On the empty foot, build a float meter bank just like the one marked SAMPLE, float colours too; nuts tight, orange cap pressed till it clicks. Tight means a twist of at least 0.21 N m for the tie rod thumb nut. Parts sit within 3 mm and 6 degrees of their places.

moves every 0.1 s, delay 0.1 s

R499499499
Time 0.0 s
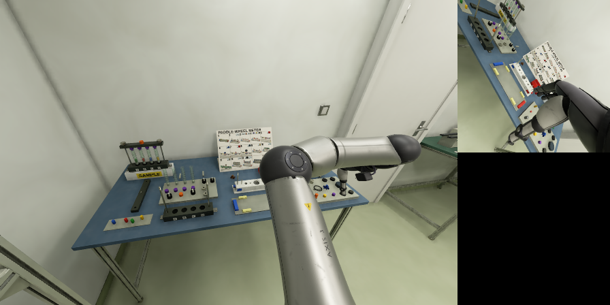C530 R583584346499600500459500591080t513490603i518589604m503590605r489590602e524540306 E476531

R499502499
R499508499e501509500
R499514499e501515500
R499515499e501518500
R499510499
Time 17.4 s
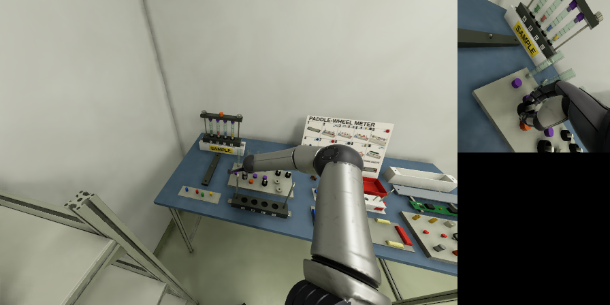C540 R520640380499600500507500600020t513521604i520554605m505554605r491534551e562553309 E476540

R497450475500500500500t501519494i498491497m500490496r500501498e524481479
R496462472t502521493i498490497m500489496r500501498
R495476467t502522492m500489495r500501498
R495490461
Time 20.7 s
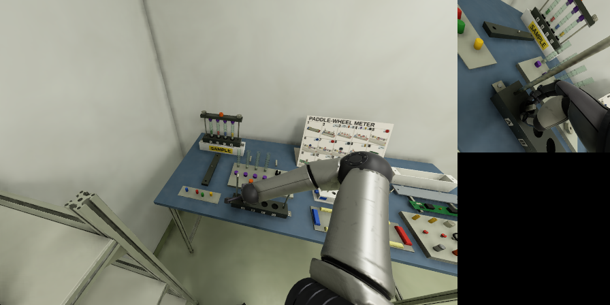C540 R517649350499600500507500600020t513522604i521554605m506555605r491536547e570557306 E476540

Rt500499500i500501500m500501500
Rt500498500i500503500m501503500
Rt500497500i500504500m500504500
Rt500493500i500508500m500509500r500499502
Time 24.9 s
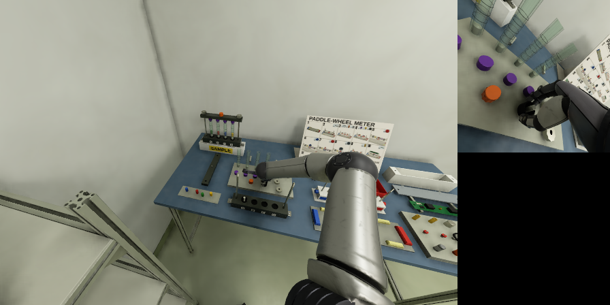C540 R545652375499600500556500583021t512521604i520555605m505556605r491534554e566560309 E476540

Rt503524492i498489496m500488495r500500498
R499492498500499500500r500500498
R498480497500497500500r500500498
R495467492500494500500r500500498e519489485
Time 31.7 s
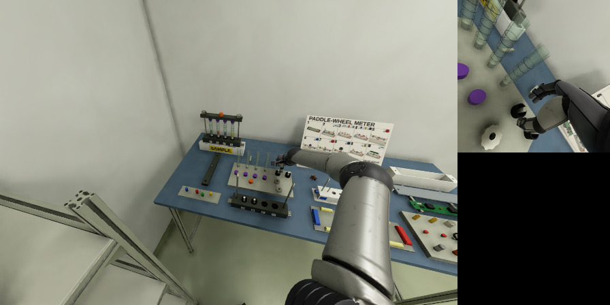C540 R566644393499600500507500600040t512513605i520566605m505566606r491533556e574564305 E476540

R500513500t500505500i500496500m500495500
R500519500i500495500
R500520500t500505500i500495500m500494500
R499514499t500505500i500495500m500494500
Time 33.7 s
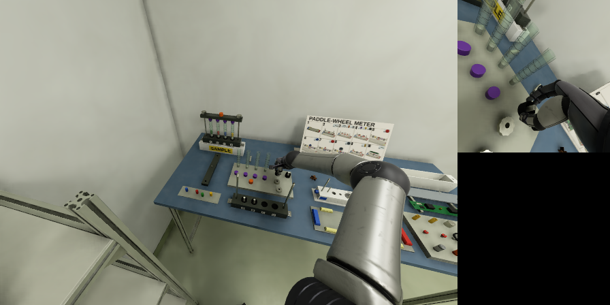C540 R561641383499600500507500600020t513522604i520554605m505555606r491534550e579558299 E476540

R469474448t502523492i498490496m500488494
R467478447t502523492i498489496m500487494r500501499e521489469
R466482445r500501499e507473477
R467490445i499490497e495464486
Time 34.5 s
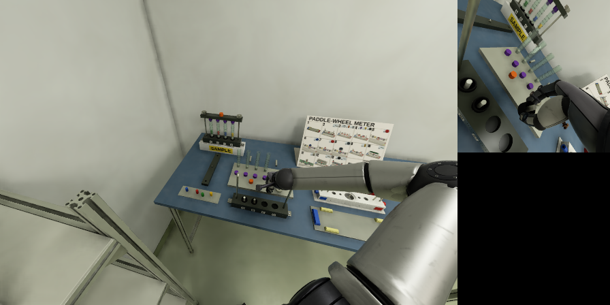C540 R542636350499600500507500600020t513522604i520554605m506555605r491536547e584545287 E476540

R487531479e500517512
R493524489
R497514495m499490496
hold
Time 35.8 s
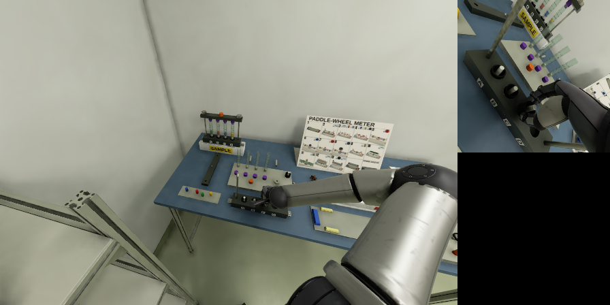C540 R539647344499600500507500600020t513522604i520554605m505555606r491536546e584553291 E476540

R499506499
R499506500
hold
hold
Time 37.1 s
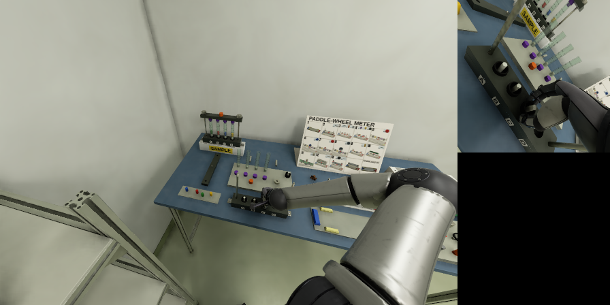C540 R539649344499600500506500600026t512519605i520557605m505558605r491536546e585555291 E476540

Rt500492500m500510500r500499504
Ri500505500m500509500r500499504
Rt500499500i500503500r500499505
Rt500502500r500499504
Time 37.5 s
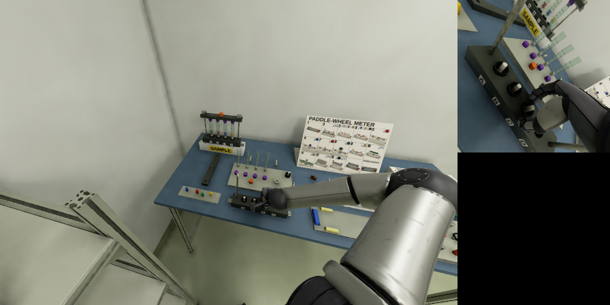C540 R539649345499600500506500600041t512512605i520564605m505567605r491535550e585555291 E476540

Ri500501500m500501500r500499504
hold
Rm500499500
Ri500499500
Rm500498500
R499500500m500498500
Rm500497500
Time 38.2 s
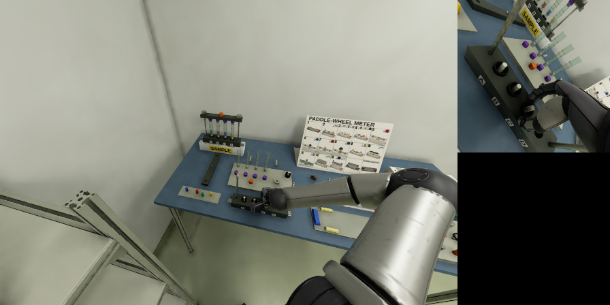C540 R539649345499600500506500600038t512514605i520564605m505565605r491534555e585555291 E476540

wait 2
Re505506497
Re511517492
Ri499500500e518528486
Re519531484
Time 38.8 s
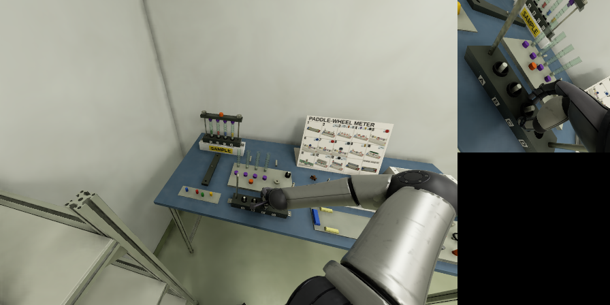C540 R539649345499600500506500600038t512514605i520564605m505564605r491534555e588559289 E476540

Re516531485
Re512524488
Ri501501500
hold
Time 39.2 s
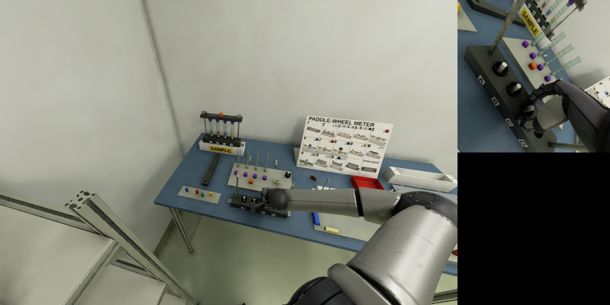C540 R539650345499600500506500600038t512514605i519564605m505564605r491534555e592568285 E476540

hold
hold
R501489501m500501500
R503478504500500499500e492464503
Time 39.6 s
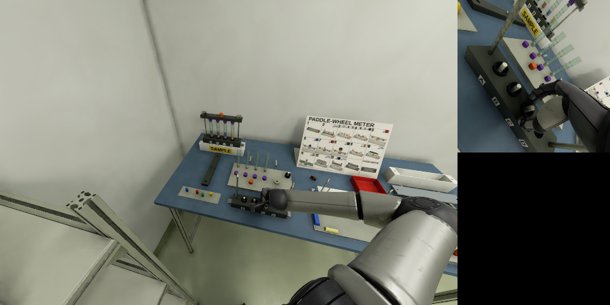C540 R539649345499600500506500600038t512514605i520565605m505564605r491534555e592568285 E476540

R509464512500501498500e482439505
R516459518500502497500t500499500i500501500m500501500e470426505
R522458526500502496500e461424505
R526462530499502496500e455432505
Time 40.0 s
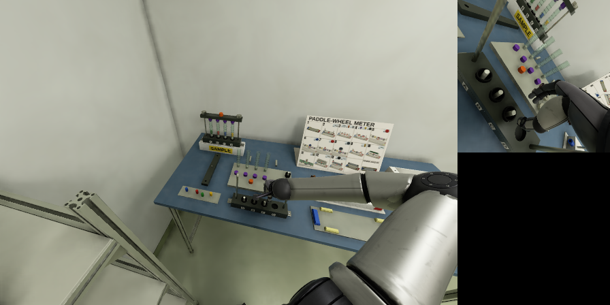C540 R544637350502600500507500600039t512513605i520566605m505566605r491534555e584546287 E476540

R531469535499502496500t500499500e448443510
R535475539500502496500e445457515
R538483544500502496500e447474522
R539489546500502496500e455492526
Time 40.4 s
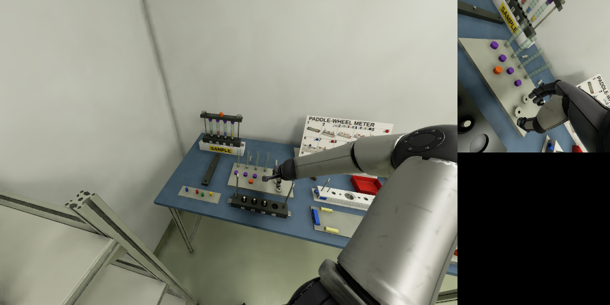C540 R555628362506600499510501600040t512513605i520566605m505566605r491534555e567530291 E476540

R540496548500502496500e471509528
R540502548501502496500e497525525
R538509544501502496500
R535517538500503496500
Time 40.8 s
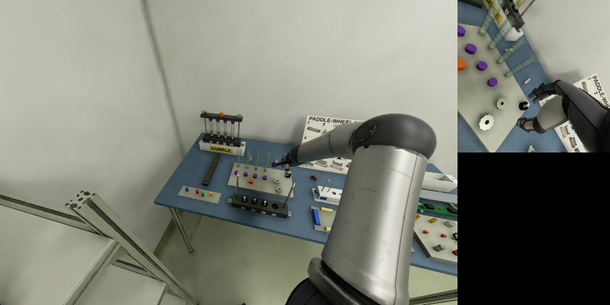C540 R567628376510599498511500599040t512513605i520566605m505566605r491534555e561532298 E476540

R531528532500503496500
R526537527500503496500
R519539518500502497500
R512534510500502498500
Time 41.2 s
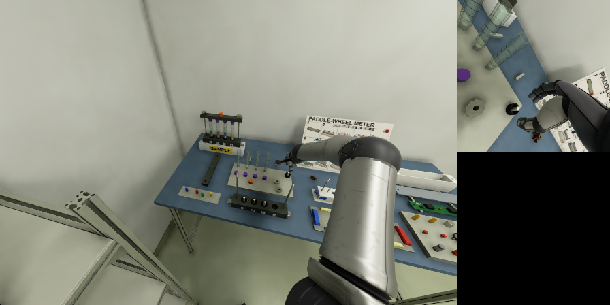C540 R577637387514599498514500599040t512513605i520566605m505566605r491534555e565547305 E476540

R506522503
hold
hold
R499500498
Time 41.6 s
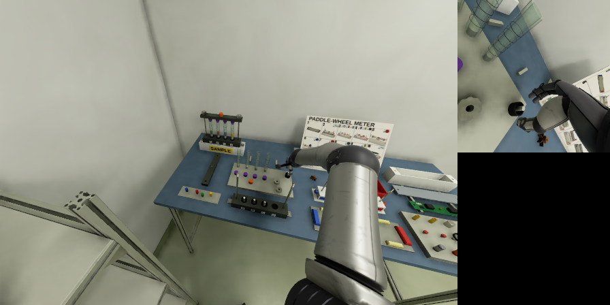C540 R579645389515599497515500599040t512513605i520566605m505566605r491534555e564555309 E476540

hold
hold
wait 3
R499498498
hold
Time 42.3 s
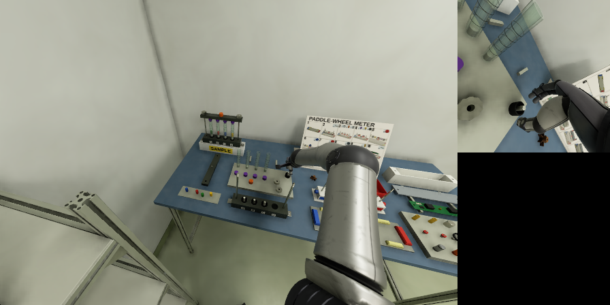C540 R579645389515599497515500599040t512513605i520566605m505566605r491534555e564555309 E476540

hold
hold
R499505500
R499513501t500505500i500496500m500496500
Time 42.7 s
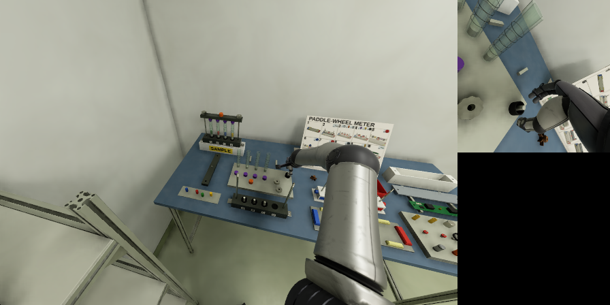C540 R579645389515599497515500599040t512513605i520566605m505566605r491534555e564555309 E476540

R499519500500500499500i500495500m500495500
R499519500t500505500i500495500
R499513499t500505500i500495500m500495500
Rt500504500i500495500m500495500
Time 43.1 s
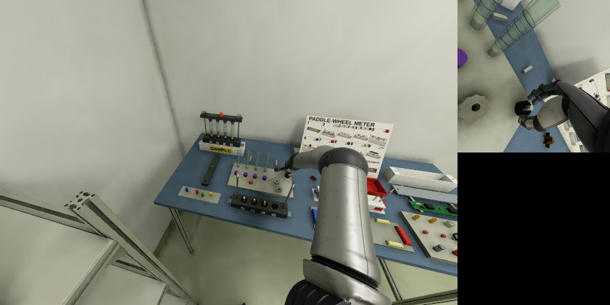C540 R579651389516599497515500599030t512518605i520561605m505561605r491534555e562558310 E476540

Rt500504500i500495500m500495500
Rt500505500i500495500m500495500
Rt500500499i500495500m500501500
Rt501509498i499497499m500497499
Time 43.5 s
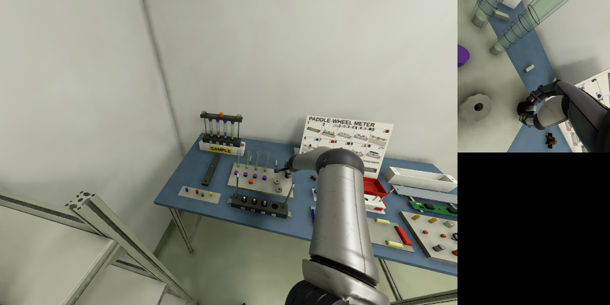C540 R579652389516599497515500599023t512520605i520555606m505557606r491534555e561560311 E476540

Rt502518495i498494498m500492497r500500498
Rt502522493i498492497m500490496
Ri499491497r500500497
Rt502520493i499489497m499489496
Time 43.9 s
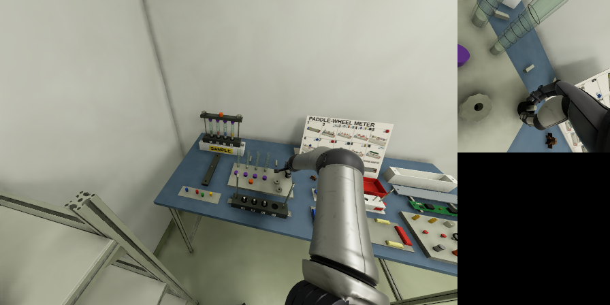C540 R579652389516599497515500599020t513523604i520555605m506556605r491534553e561560311 E476540

R498493497t502521493r500500498
R496482494r500500498e503484494
R489470486r500500498
R481461474t502522492i498489496r500500498
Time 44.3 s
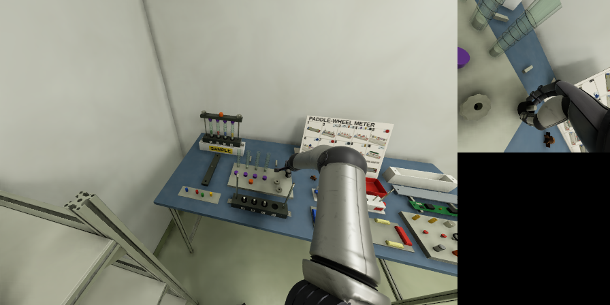C540 R578647388516599498515500599020t513523604i520555605m505556605r492534550e561555310 E476540

R476458464500501500500m500488495r500501498e444440494
R476458459500503500500t502523492i498488496r500501498e417447495
R477460458e415458491
R475463455500504500500e421466483
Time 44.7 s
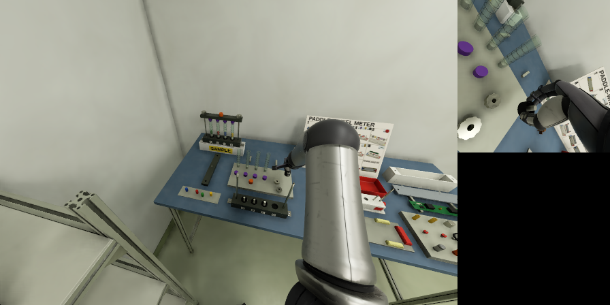C540 R571634377516599497516500599020t513523604i519555605m505556605r491535548e538537308 E476540

R472467450500504500500r500501499e433470475
R468476444499504500500e434477471
R466484441500504500500e435486470
R466495442
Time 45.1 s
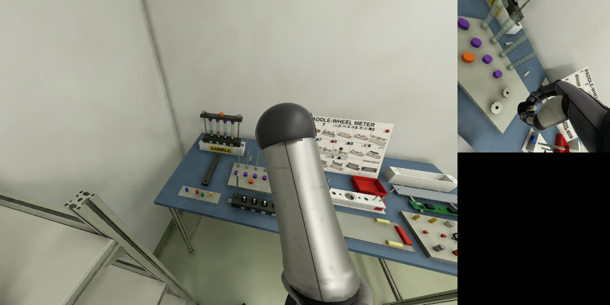C540 R561625360516599497521500598020t513523604i519555605m505556605r491536547e515529300 E476540

R468503446500503500500
R474513455e458509483
R480521466e472513493
R488533479499501500500e484522508
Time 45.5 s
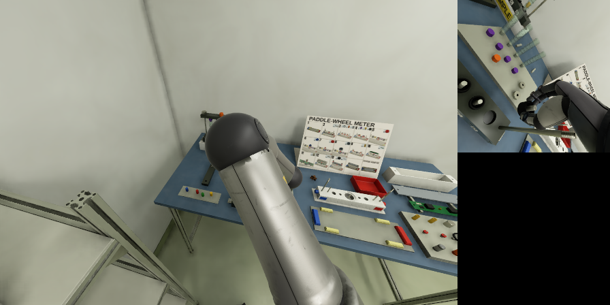C540 R552628344516599497523499597020t513523604i519555605m505556605r491536547e499531293 E476540

R494543489e493530520
R497545496e496535524
R499541499e499532522
R499527499e499523514
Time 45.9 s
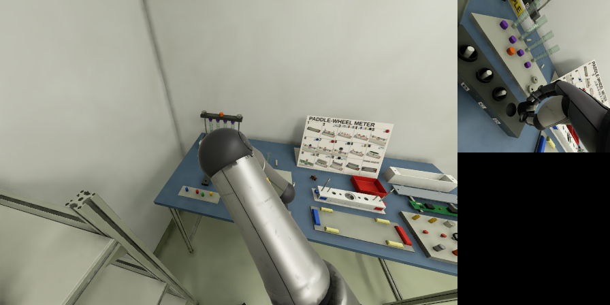C540 R550642341516599496524500597020t513523604i519555605m505556605r491536547e497541300 E476540

Re500512508
hold
Rt501523492
R500499499
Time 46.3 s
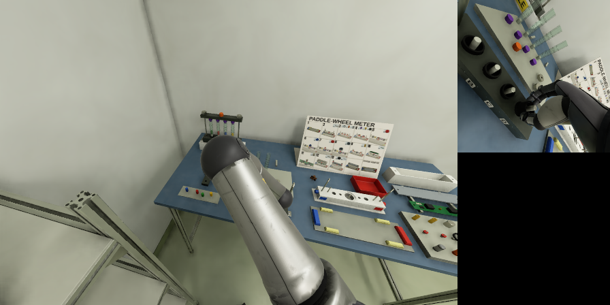C540 R550645342516599496524500597020t512523604i519555605m505556605r491536547e497544302 E476540

hold
hold
R499500500
R498502500
R498504500
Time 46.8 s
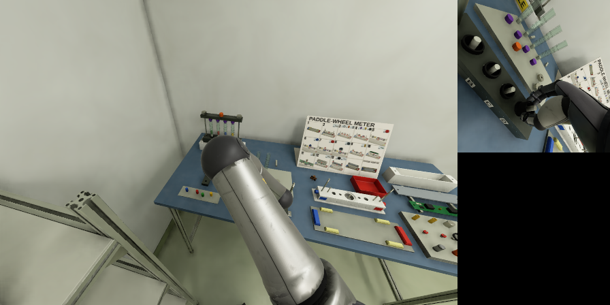C540 R550645342516599496524500597020t512523604i519555605m505556605r491536547e497544302 E476540

R498505500
R499505500
R499505499
R499505499
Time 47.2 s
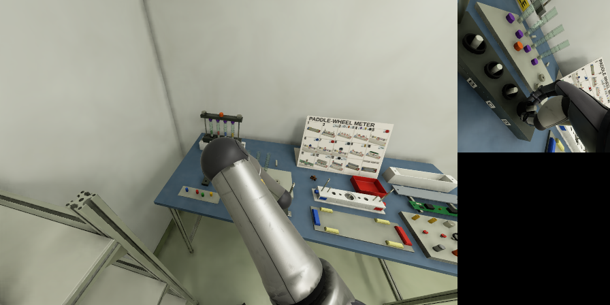C540 R550647342516599496524500597020t512523604i519555605m505556605r491536547e496547303 E476540

R499504499
hold
hold
hold
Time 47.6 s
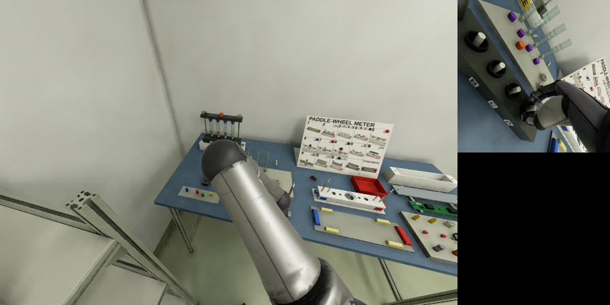C540 R550649342516599496524500597020t512523604i519555605m505556605r491536547e496548303 E476540

Rt501519494i499491497m500491496
R500500499500501500500t500507498i500497499m500496499
Rt500499500i500501500m500501500
Rt500498500i500502500m500502500
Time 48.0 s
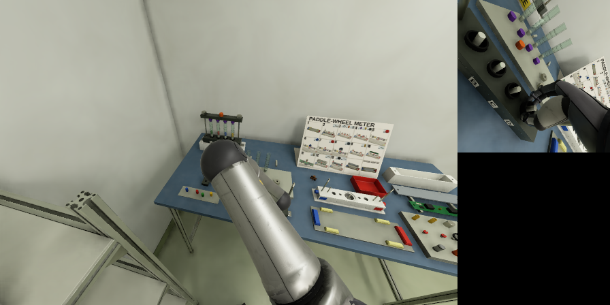C540 R550649342516599496524500597021t511522604i520555605m505557605r491536547e496548303 E476540

Rt500498500i500503500m500503500
Rt500497500i500504500m500504500
Rt501493500i500509500m500506500r500499503
Rt501494500i500509500r500498505
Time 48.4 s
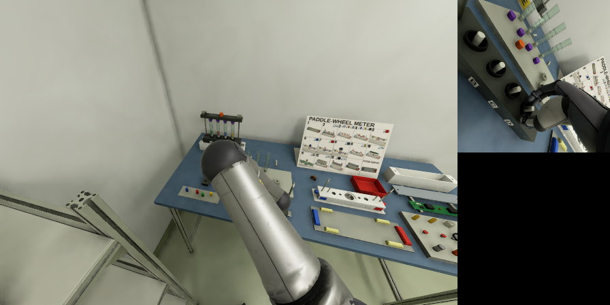C540 R550649342515599496525500597031t511517604i520560605m505562605r491535548e496548303 E476540

R499499499i500508500r500498506
Rt501499500i500505500r500499505
hold
Ri500499500r500500502
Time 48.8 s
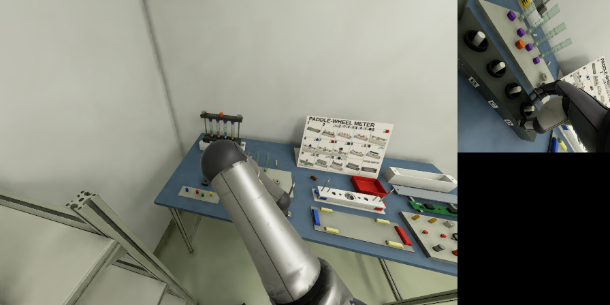C540 R550649342515599496525500597040t513514604i520568605m505564605r492533554e496548303 E476540

R499493500i500497500
R498482502
R493472510501499501500
R486467523501498502500
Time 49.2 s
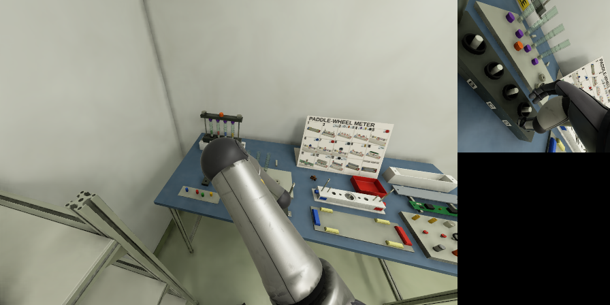C540 R549645343515599496524500597038t513514604i520565605m505564605r492533555e497543301 E476540

R479467537501497503500t500502500m500499500
R473469548500496504500t500507499i500497500m500497499r500501499
R470471554500496504500t500502500i500499500m500499500r500501500
R469471557501495504500t500498500m500501500
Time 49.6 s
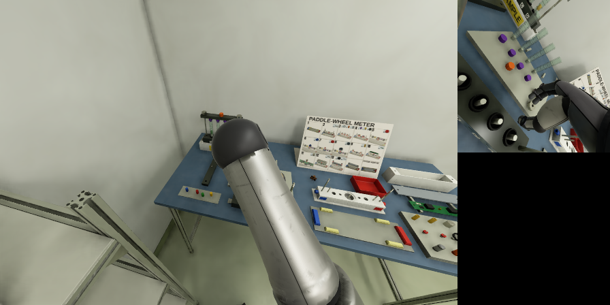C540 R541635357511599497521501598033t513518604i520564605m505563605r492534555e506532299 E476540

R468470557501495504500r500500501
R468469557501495504500
R468468557501496504500
R469468557501496504500
